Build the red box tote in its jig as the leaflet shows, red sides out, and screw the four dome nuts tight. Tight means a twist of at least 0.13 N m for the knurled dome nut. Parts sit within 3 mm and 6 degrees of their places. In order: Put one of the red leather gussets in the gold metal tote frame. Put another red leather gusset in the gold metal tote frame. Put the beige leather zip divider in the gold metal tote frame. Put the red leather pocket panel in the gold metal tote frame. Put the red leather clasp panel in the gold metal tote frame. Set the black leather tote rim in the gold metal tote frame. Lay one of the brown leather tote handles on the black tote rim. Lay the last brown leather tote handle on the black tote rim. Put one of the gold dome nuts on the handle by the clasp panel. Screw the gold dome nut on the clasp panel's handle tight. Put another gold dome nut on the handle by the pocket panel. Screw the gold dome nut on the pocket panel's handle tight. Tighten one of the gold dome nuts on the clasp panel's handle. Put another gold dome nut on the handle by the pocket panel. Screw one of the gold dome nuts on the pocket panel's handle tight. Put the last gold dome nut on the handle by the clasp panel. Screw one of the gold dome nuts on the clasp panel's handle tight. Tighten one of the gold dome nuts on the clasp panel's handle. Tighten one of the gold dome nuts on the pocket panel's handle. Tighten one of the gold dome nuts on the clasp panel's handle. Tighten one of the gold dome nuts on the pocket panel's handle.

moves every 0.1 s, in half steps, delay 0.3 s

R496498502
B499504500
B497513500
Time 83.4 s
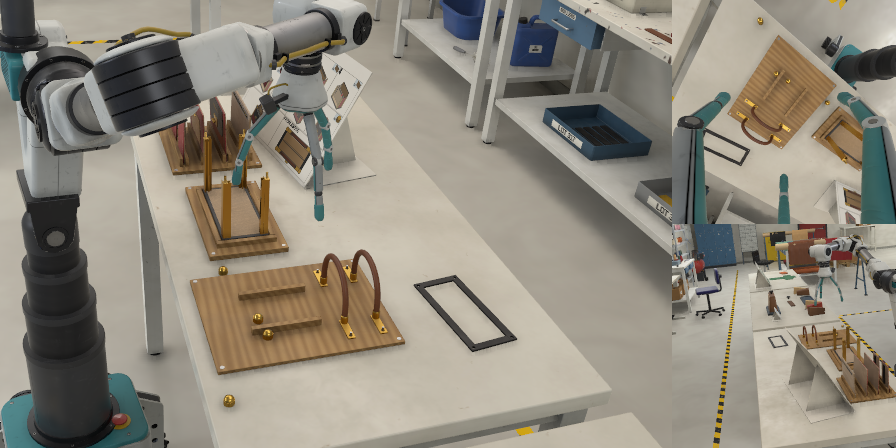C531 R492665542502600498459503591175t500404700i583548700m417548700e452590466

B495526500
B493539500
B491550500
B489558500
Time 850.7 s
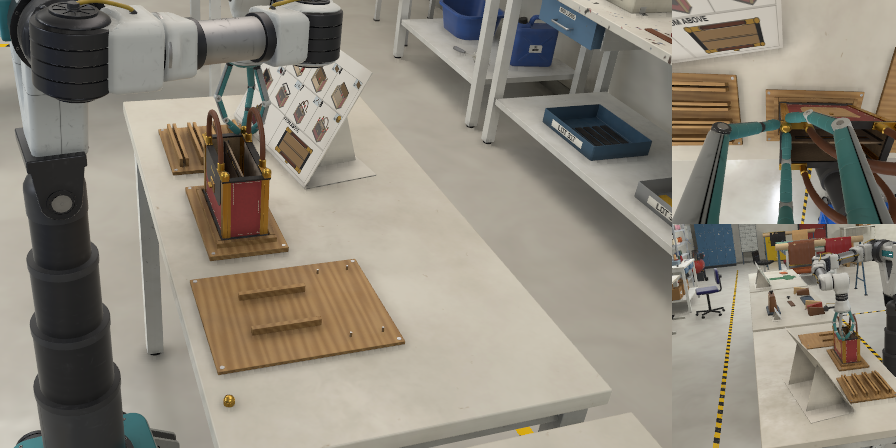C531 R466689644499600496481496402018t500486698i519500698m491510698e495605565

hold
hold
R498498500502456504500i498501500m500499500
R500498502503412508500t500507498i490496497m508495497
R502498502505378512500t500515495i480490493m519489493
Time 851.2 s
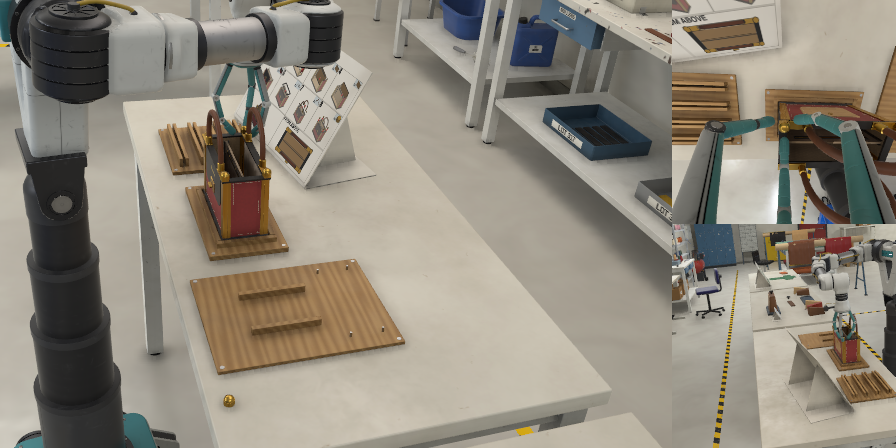C531 R466689643499600496481496402033t500477699i522511699m481511699e495605565

R502498502505372512500t500523492i471484488m529484488
R500498502505404510500t500495502i505502502m493504503
Rt500490504i508503503m491508504
Rt500488505i510502504m490510505
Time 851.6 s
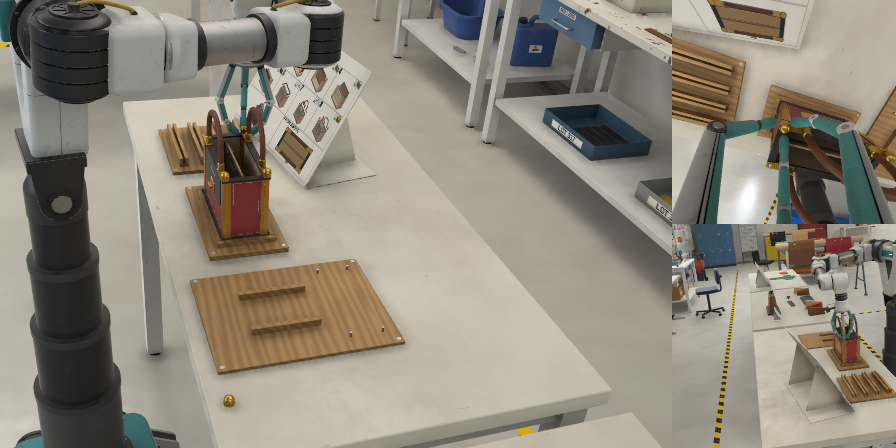C531 R466689644497600496517497402017t500484697i514508697m489506696e496605564

Rt500496502m494505502
Rt500501500i500499500m499500500
Ri498499499m502498499
Rt500503499i497498499m503498499
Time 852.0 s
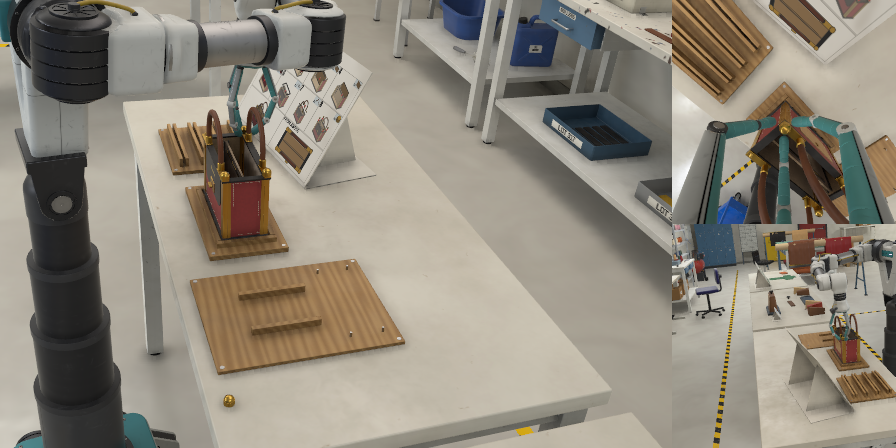C531 R465689646494600497556501417031t500478700i519511700m482511700e496606563

R496498498t500507498i492496498m507496498
Rt500503500i498499500m502499500
Rt500504500i496498500m504498500
R498498500500502498500t500503501i501501501m503498501
Rt500504500
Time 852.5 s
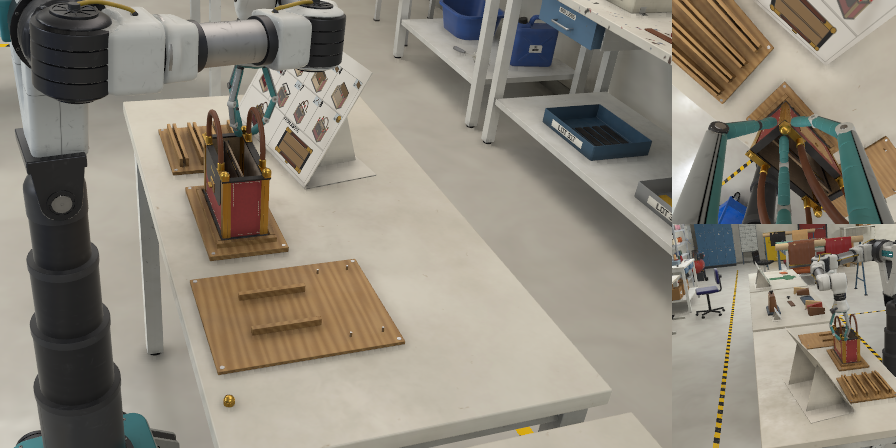C531 R465689645494600497556501417022t500483699i515508699m485509699e496606563

Rt500502499i497498499m502499499
R496498500500502500500t500506498i490494497m507496497
Rt500510496i485491495m512493495
R496498500500502500500t500510497
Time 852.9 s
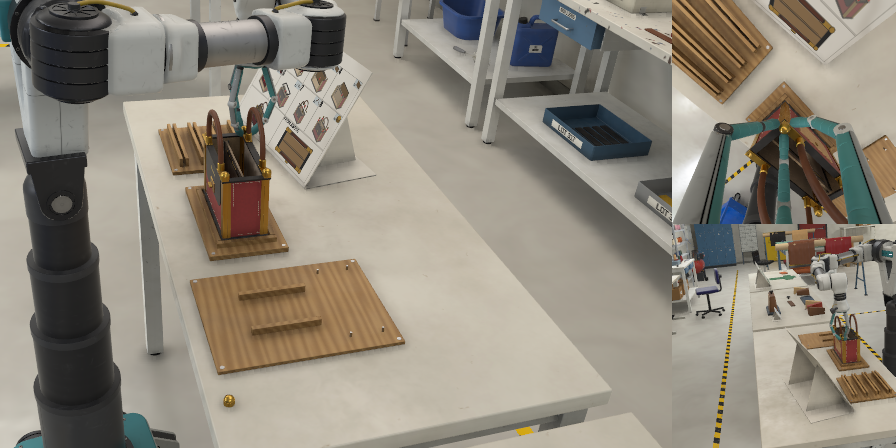C531 R465689645494600497555500417017t500486700i515509700m488507700e496606563

R496498500500502500500
Rt500506498i491494497m506496498
hold
hold
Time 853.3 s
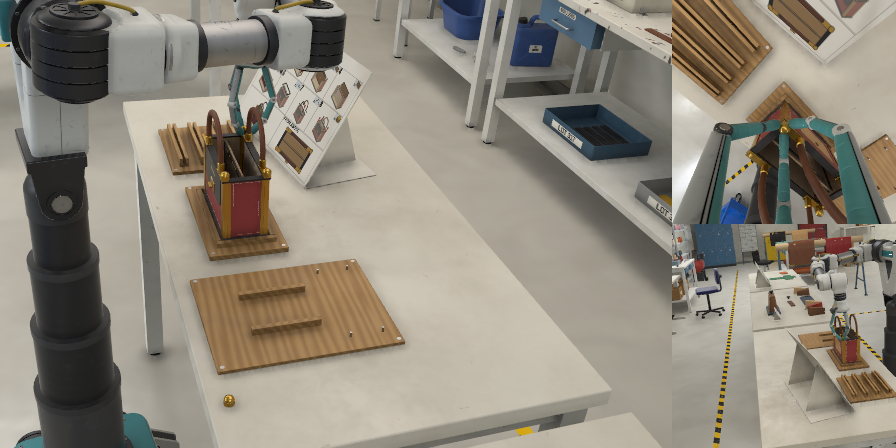C531 R465689645494600497554500416013t500488699i512507699m490506698e496606563

Rt500511497i484490494m513492495
R498498500500502500500t500518493i476485489m522487490
Rt500520492i474484487m524486488
Rm523487489
Rt500519493i474483488
hold
Rm523487489
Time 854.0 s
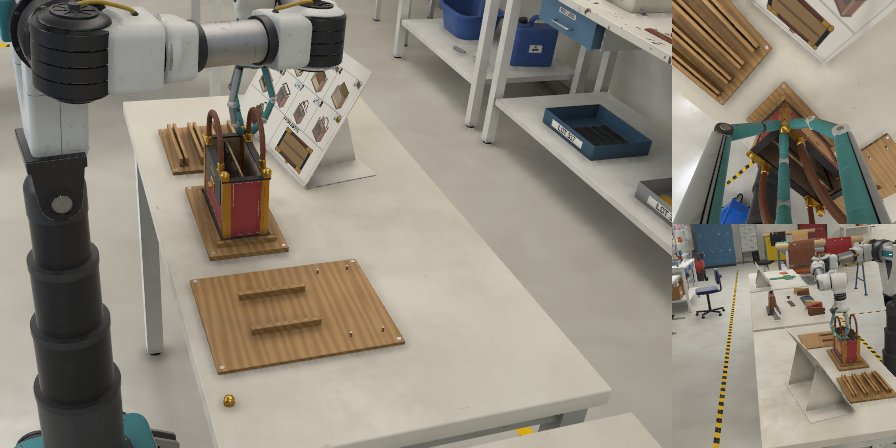C531 R465689645494600497553500415011t500489698i512507699m490505698e496606563

hold
hold
R496496500498516498500
R496498500498530498500
R496498500498530498500
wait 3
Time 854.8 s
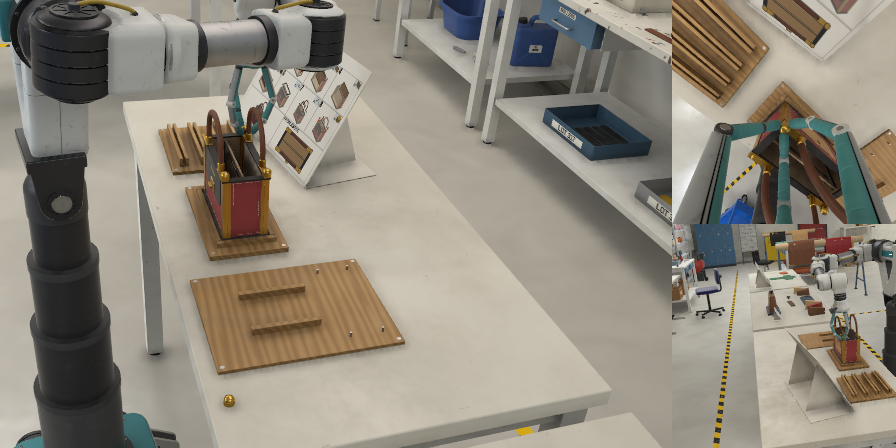C531 R465689645494600496548500412011t500489698i512507699m491506698e496606563

Rt500518493i472485487m520485490
hold
R498498500500508500500
R496496500500522498500t500521491i468483484m523482487
R496496500500528498500t500524490i465481482m527480485
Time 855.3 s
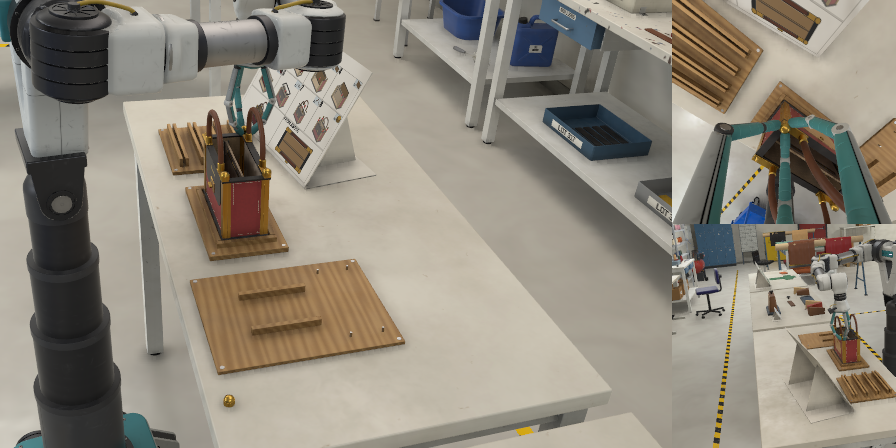C531 R465689645494600497541499409011t500489698i513506699m492507698e496606563

R496496500500522498500t500527488i461480479m530478482
Rm529477482
R498498500i460482479m527477483
Rm526476483
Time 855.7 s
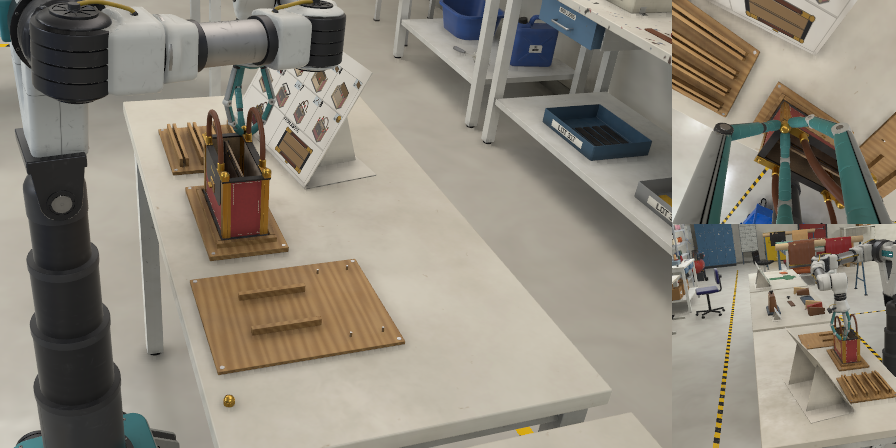C531 R465689645495600497533499406011t500489698i514505699m493507698e496606563

hold
R498496500498504500500
R498496500498518500500i459483479m526475483
R498498500498530498500
R498498498500528498500
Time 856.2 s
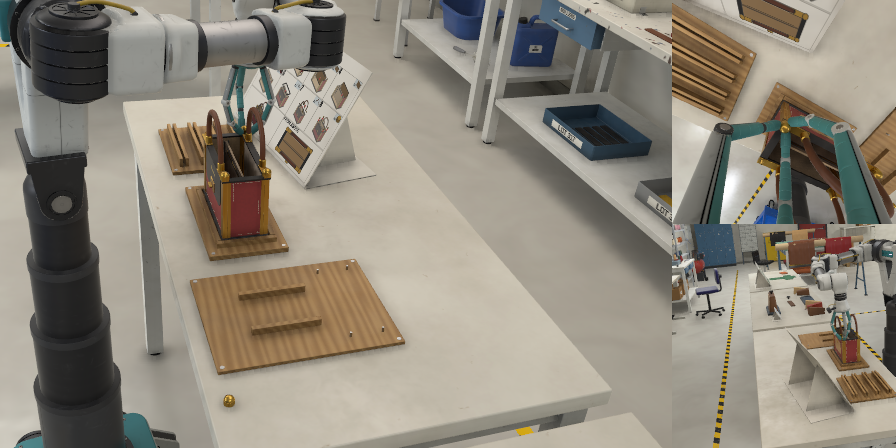C531 R465689645495600497528499404011t500489698i514505699m493507698e496606563

Rt501526489i458485479m525474483
hold
R498498496t500524490i462484481m527495488
Rt500510497i492489496m515509498
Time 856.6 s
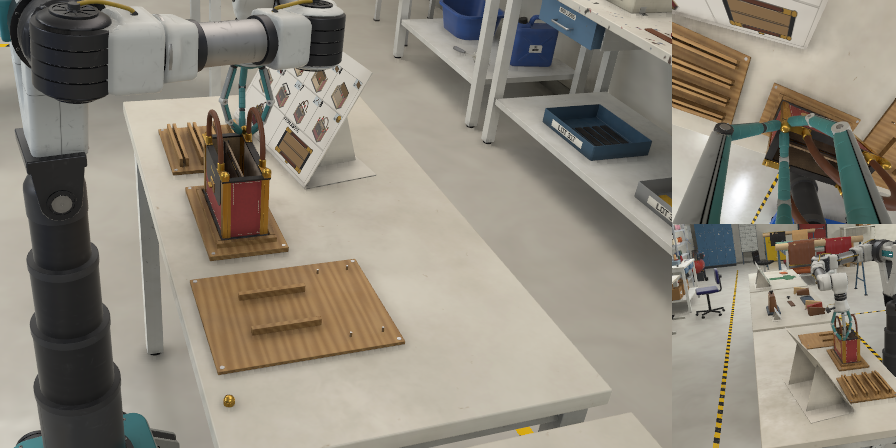C531 R465689644495600497516498401010t500490698i515504699m492500697e496606563

Rt500478510i530512516m478522515
Rt500477510i532509515m478522514
Rt500479509i527510512
Ri523508509
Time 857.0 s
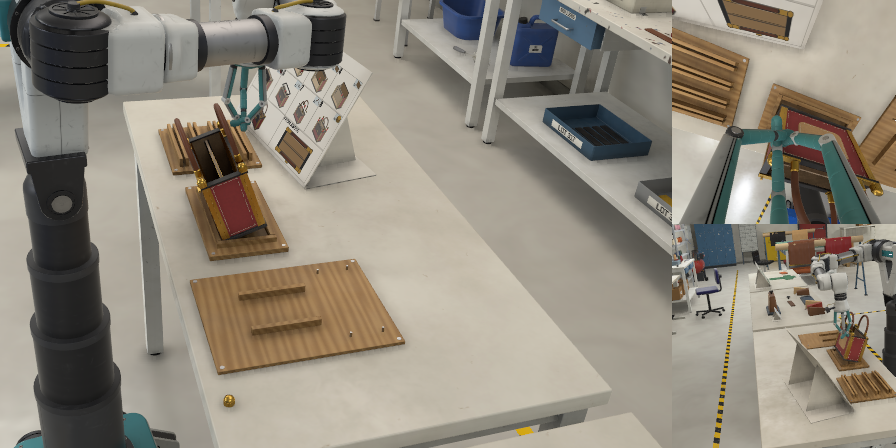C531 R466688644495600497514498401024t500512689i478497685m511482686e496606563

hold
hold
hold
hold
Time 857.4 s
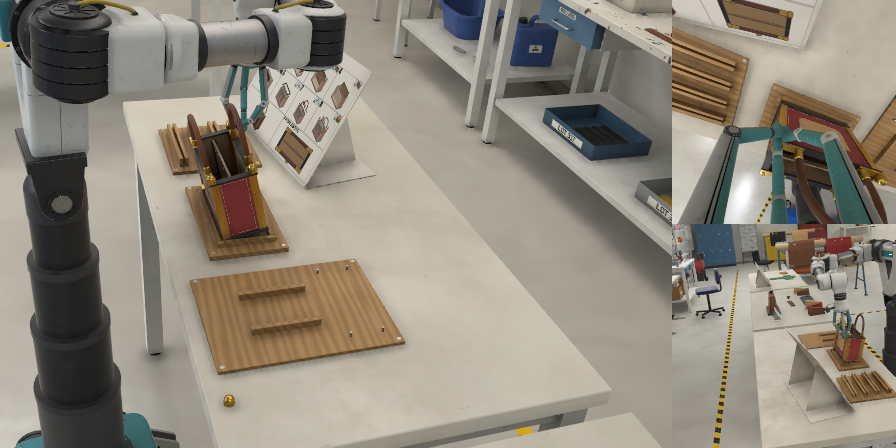C531 R466688644495600497514498401008t500505694i486500691m500488693e496606563

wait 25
Rt500487506i520506509m493515507
Rt500482506i525509509m488517507
Rt500476506i530512509m483520507
Rt500472505i533513508m480522506
hold
Rt500473507
Ri533514511m484523508
Ri517505504m489518505
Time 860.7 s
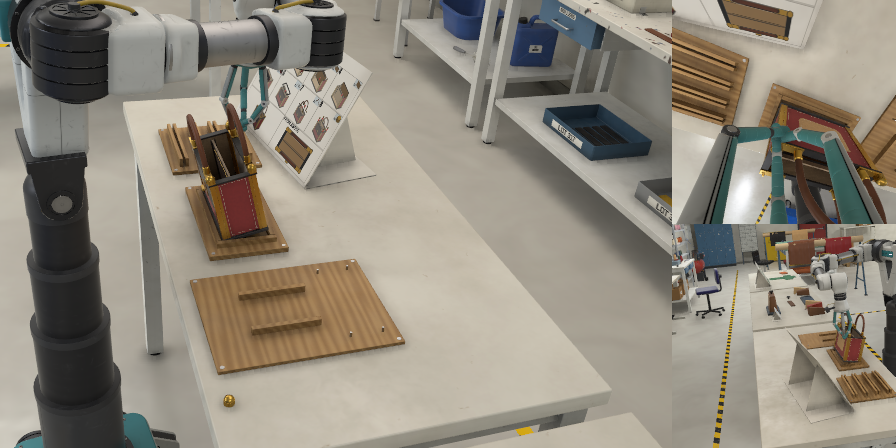C531 R466688644495600497514498401008t500503692i486499689m498487691e496606563

Rm498504500
Rm497504501
hold
hold
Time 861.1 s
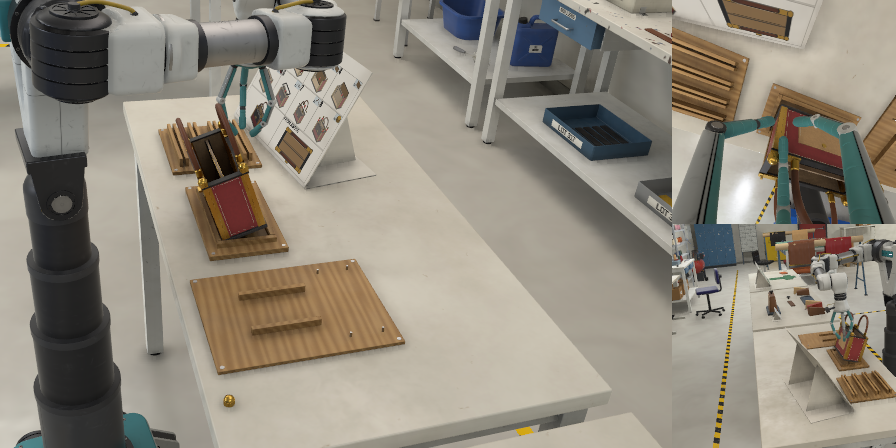C531 R466689644495600497514498401031t500477700i519512700m482509699e496606563

Rm496502501
R498500500m496502501
R500500502
R502500502m496502501
R504502502m496502501
R506502504m496502501
R508502503m496502501
R508502503
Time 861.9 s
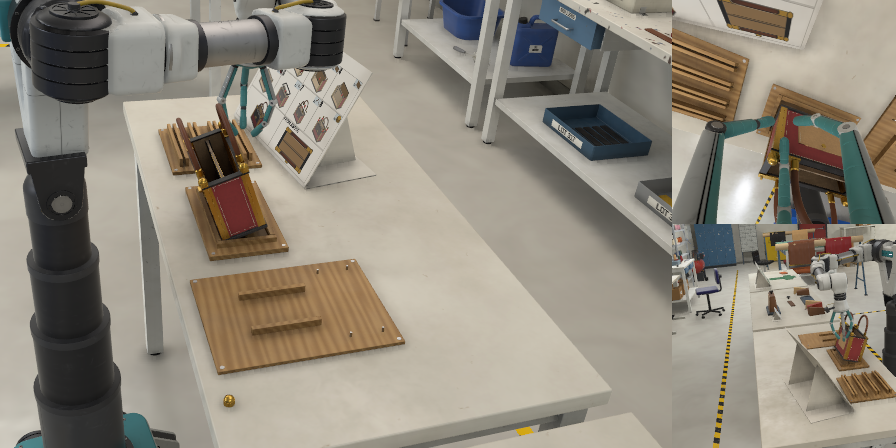C531 R466689644495600497514498401032t500477700i520512700m481512699e496606563

R508502503
R510502505m498500500
R510504505m499500500
R510504505
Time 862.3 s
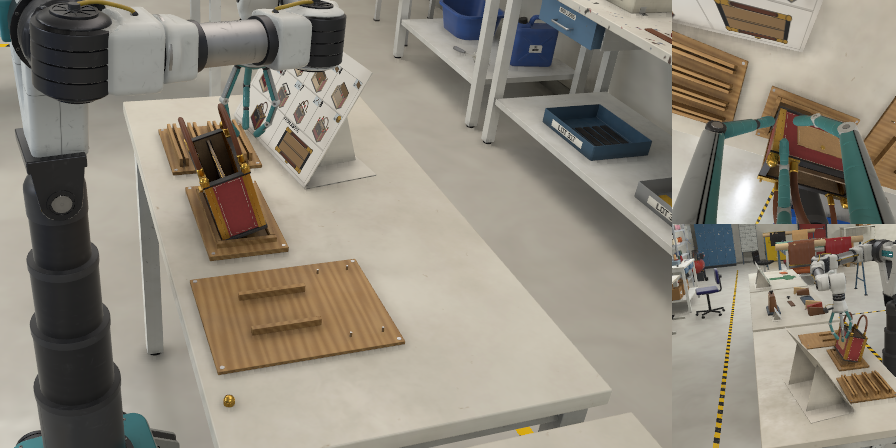C531 R468689645495600497514498401034t500477700i520512700m479513700e496606563

R508504503
R508504503m499499500
R506504504
R506504504m499499500
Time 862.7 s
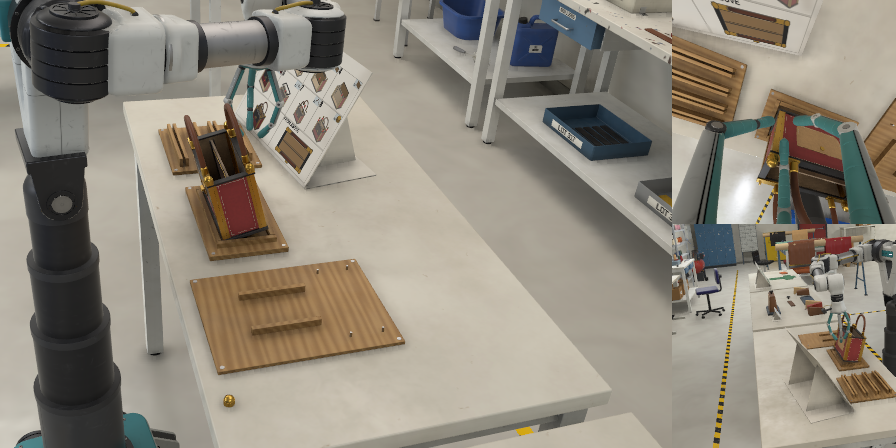C531 R470690645495600497514498401034t500477700i520512700m479513700e496606563

R504502504
R504502504
R504502504
hold
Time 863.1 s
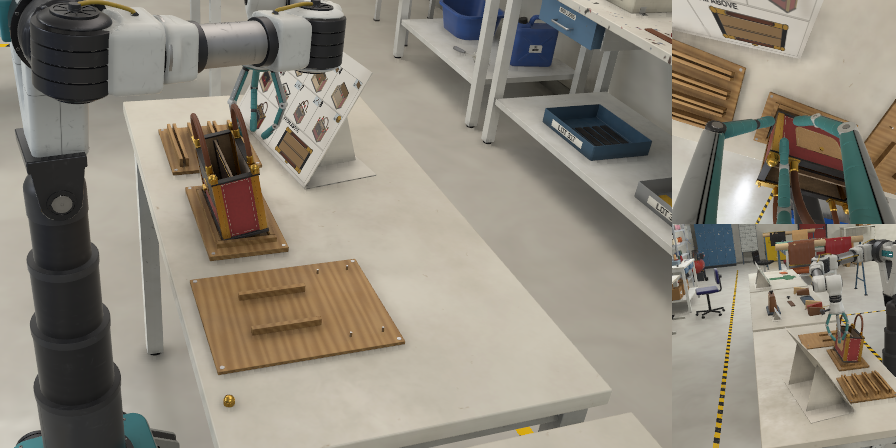C531 R472690646495600497514498401033t500477700i520512700m481512699e496607563

R500500502m497500501
hold
hold
Rm496500501
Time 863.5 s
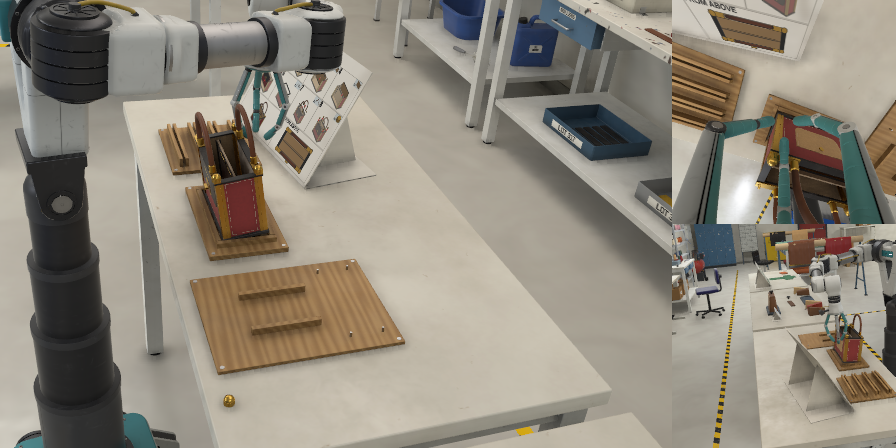C531 R473691646495600497514498401032t500477700i520512700m481511699e496607563

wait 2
R498500502
Rm496500501
R500502502
R502502502
R504504504m496500501
R504504504
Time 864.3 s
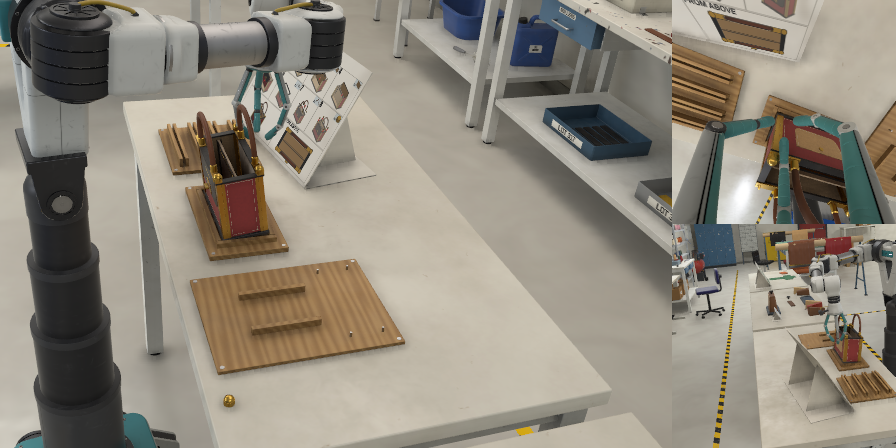C531 R473691647495600497514498401033t500477700i520512700m481511700e496607563

R504504504m495501501
R504504504m495501500
R506504504
R506504504
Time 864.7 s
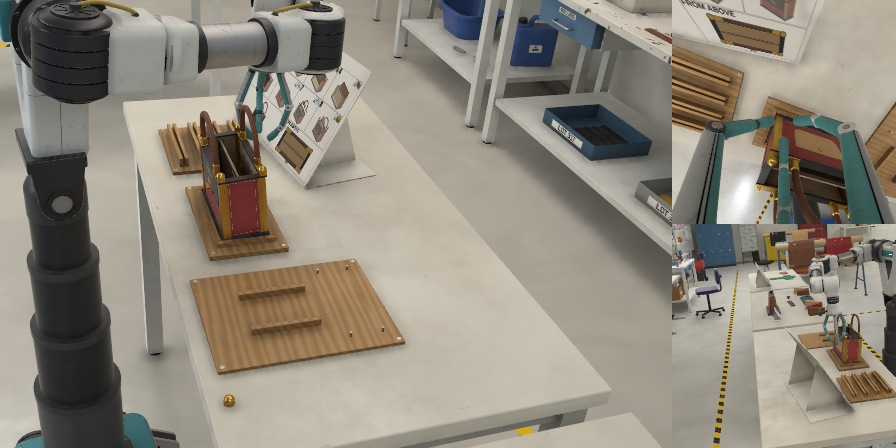C531 R475692647495600497514498401033t500477700i520512700m480511700e496607563

R504504504
R502502502m498501501
R502502502
R502502502
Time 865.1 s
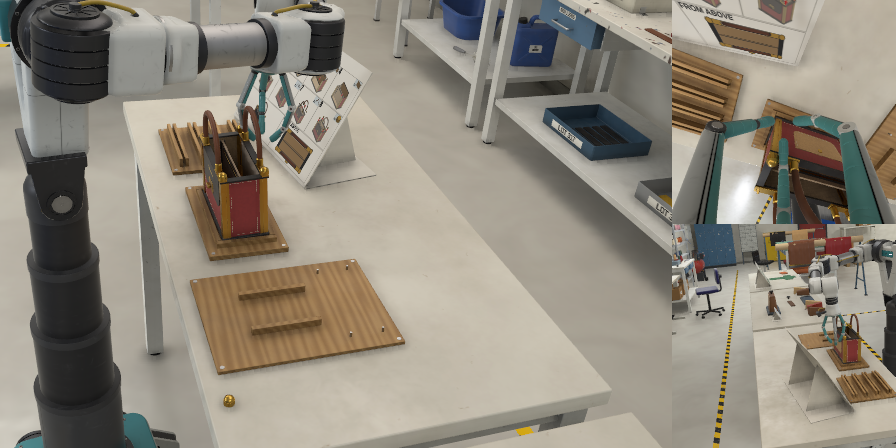C531 R476693648495600497514498401034t500477700i520512700m479511699e496608564

R504502504
R504502504
R506500504
R506500504
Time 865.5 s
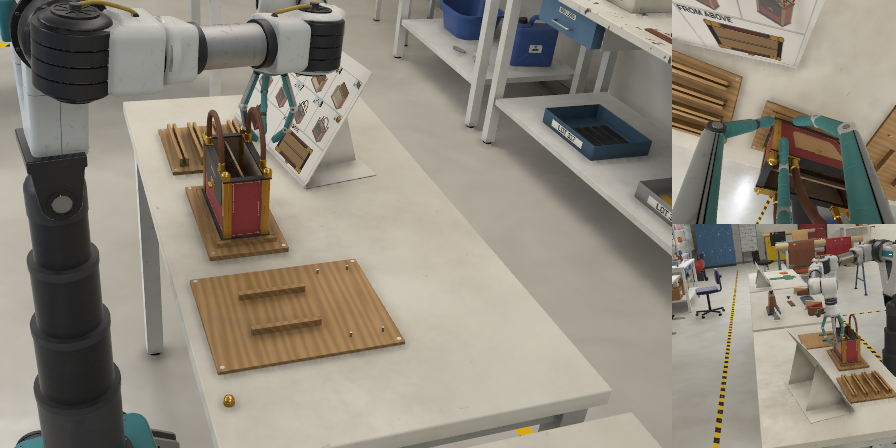C531 R477693648495600497514498401033t500477700i520512700m480511700e496608564

Rm501500500
Rm502499499
R498498502m503499499
hold
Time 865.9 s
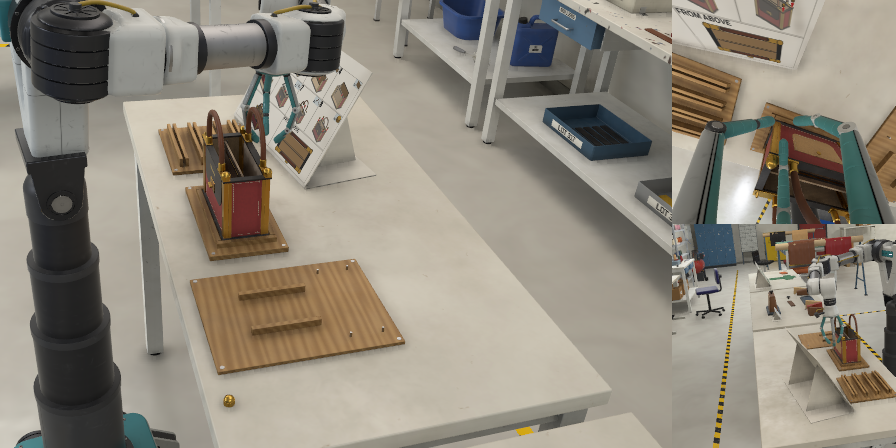C531 R478693648495600497514498401035t500477700i520512700m477512700e496608564

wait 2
R498494500t500502500i499499500m502499500
R498492500t500505499i494496498m505497499
R498486502t500502500i499499500m501499500
R496480504
R496472504
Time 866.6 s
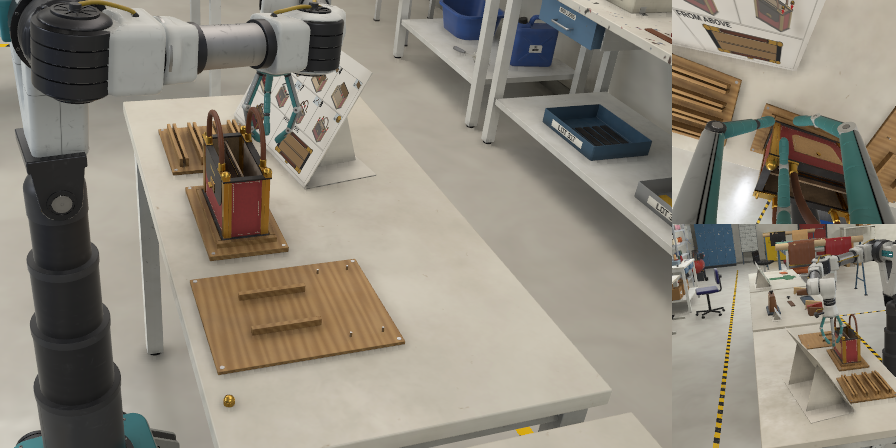C531 R479693649495600497514498401032t500477700i519512700m480511699e495608564

R496466506
R494460506
R492456507
R482458503
